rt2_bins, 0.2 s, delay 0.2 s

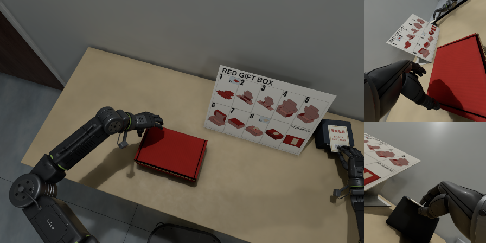R 622 -512 78, 80 30 -52, 53 6 85, 5, tips 13 30 105, 18 48 106, 3 48 106, -11 48 102, -23 53 92. L 524 231 145, 4 -7 -100, -56 82 -8, 72, tips 12 3 105, 18 -81 106, 4 -82 105, -11 -82 102, -23 -82 89. Base. Camera 220 43 1027, 38 8 -92, 21 -98 0

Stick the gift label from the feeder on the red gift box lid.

0 128 128 128 128 128 128 255 129 132 126 127 129 127 129 130 127 128 127 127 128 124 128 128 128 128 128 128 128 27 128 128 128 128 128 128 128 128 128 128 128 128 128 128 128 128 128 128
